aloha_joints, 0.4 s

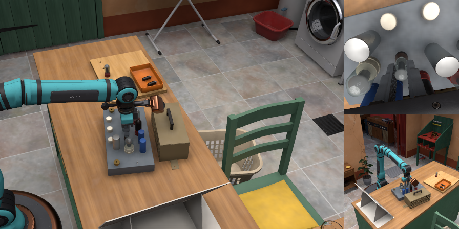R joints 18 -1 101 0 80 8, 616 -182 99, 0 0 -100, 44 90 0, 17. Base. Camera -6 -1228 1312, 47 57 -67, 80 -60 5
[0.317, -0.020, 1.765, 0.002, 1.395, 0.143, 0.16, 0.000, 0.000, 0.000]

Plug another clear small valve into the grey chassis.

[0.315, -0.019, 1.783, 0.002, 1.376, 0.145, 0.08, 0.000, 0.000, 0.000]
